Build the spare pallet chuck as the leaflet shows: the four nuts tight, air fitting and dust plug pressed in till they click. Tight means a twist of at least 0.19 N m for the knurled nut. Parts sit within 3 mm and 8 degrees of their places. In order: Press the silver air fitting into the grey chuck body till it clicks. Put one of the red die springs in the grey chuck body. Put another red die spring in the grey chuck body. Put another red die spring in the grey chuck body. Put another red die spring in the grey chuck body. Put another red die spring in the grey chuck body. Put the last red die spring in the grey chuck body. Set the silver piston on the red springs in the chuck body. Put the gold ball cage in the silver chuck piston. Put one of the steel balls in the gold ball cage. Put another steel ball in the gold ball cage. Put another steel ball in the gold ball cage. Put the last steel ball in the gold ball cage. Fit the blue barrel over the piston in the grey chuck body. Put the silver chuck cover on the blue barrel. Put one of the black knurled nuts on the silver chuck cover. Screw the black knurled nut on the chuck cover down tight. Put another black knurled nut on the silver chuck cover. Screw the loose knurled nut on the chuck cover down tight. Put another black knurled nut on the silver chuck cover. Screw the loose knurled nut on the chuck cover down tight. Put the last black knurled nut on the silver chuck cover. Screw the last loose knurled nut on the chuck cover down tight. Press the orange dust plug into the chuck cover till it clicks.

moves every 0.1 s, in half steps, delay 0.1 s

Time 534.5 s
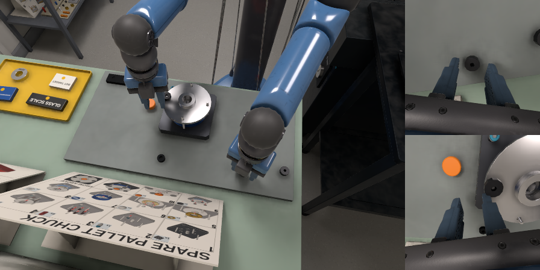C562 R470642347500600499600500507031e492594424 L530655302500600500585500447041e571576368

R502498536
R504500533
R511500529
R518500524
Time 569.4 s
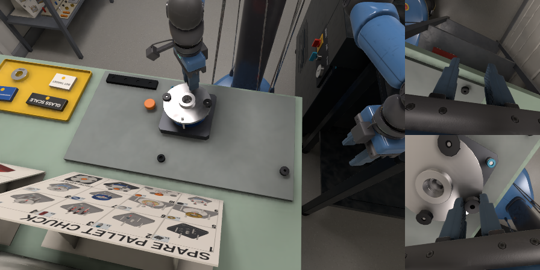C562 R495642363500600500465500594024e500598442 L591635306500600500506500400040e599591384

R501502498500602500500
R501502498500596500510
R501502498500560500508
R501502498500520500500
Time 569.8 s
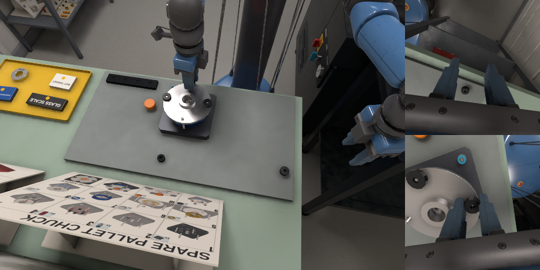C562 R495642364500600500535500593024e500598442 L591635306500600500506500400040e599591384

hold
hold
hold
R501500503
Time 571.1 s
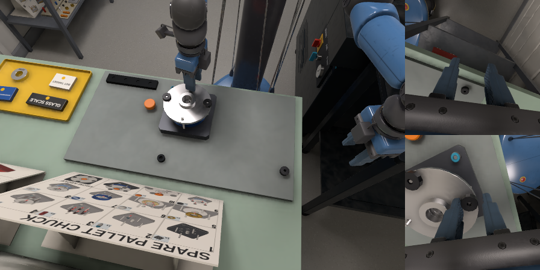C562 R497642364500600500539500592032e500599442 L591635306500600500506500400040e599591384

R485500514
R478500518
R480500523
R486500529
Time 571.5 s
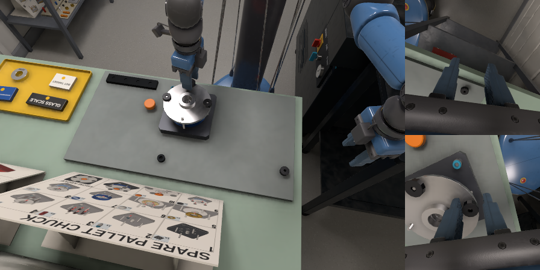C562 R494642365500600499539501592033e500599444 L591635305500600500506500400040e599591384

R497500533
R511500537
R525500528
R533500515
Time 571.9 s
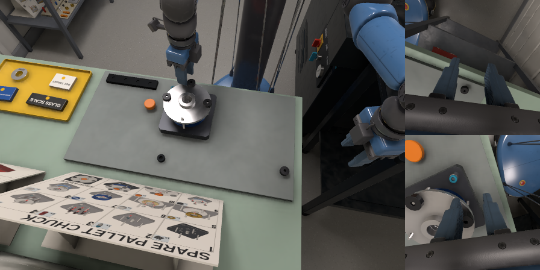C562 R491642371499600499540501592033e500599449 L590635305500600500505500400040e599591384

R536500498
R534500485
R530500480
R525500480
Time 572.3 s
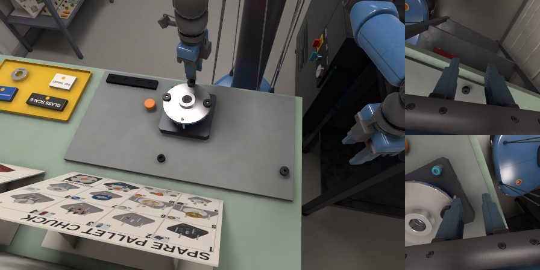C562 R498642373499600500539500592031e500599450 L591635306500600500506500400040e599591384

R520500477
R516500472
R504500465
R489500463
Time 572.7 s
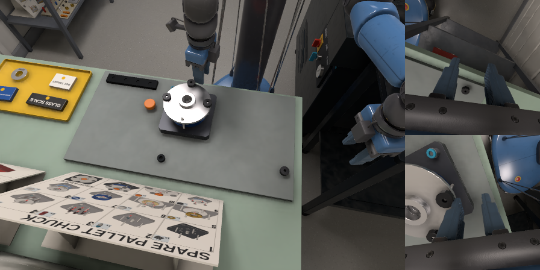C562 R503642370500600501539499592030e500599447 L591635306500600500506500400040e600591384

R476500474
R470500487
R464500502
R466498515
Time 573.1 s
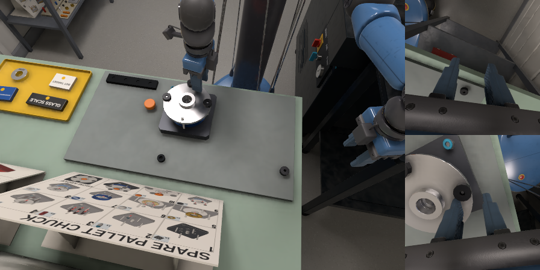C562 R501642363500600500538500592032e500599442 L592635305500600500506500400040e600591384

R471498518
R476498518
R481500521
R487500527
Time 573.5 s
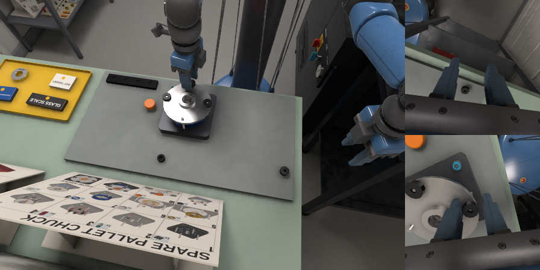C562 R494642365500600499539501592034e500599444 L591635306500600500506500400040e599591384

R499500534
R511500537
R525500528
R533500515
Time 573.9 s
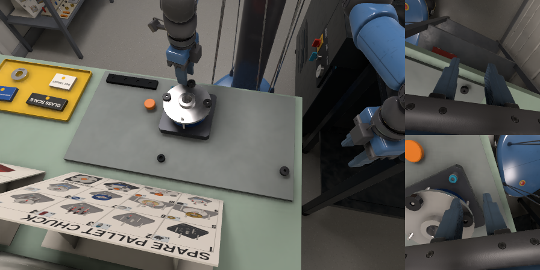C562 R491642371499600499540501592033e500599449 L590635305500600500505500400040e599591384

R536500498
R535500483
R530500480
R525500480
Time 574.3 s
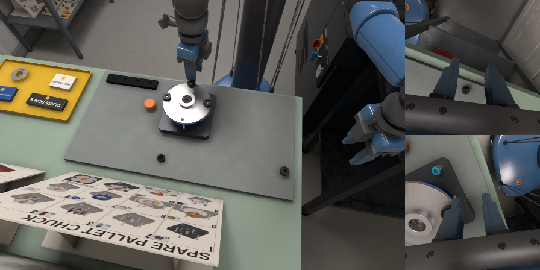C562 R498642373499600500539500592031e500599450 L591635306500600500506500400040e599591384

R520500477
R513500473
R503500467
R490500462
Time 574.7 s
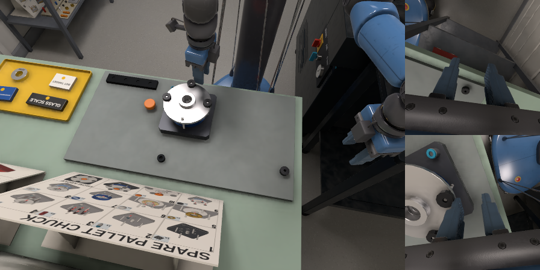C562 R503642370500600501539499592030e500599447 L591635306500600500506500400040e600591384

R476500470
R469500486
R463500497
R464500502
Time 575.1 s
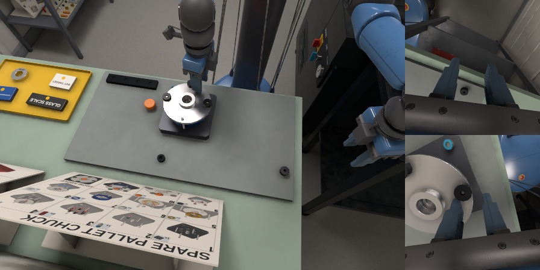C562 R501642363500600500538500592032e500599442 L592635305500600500506500400040e600591384

R478498501
hold
hold
hold
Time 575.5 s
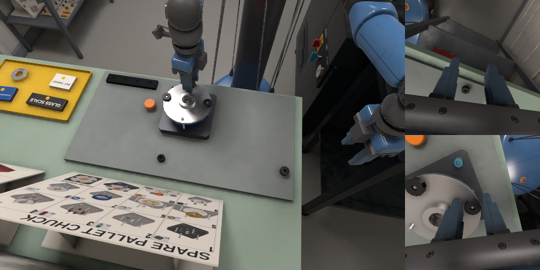C562 R495642364500600500539500592032e500599442 L591635306500600500506500400040e599591384

hold
hold
hold
hold
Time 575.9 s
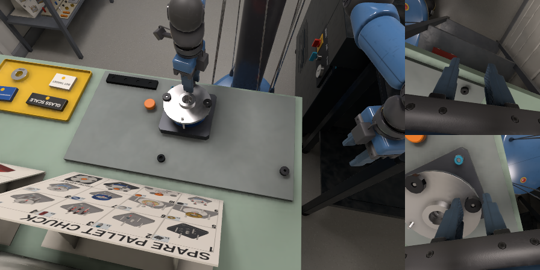C562 R495642363500600500539500592032e500599442 L591635305500600500506500400040e599591384

hold
R500500500
hold
hold
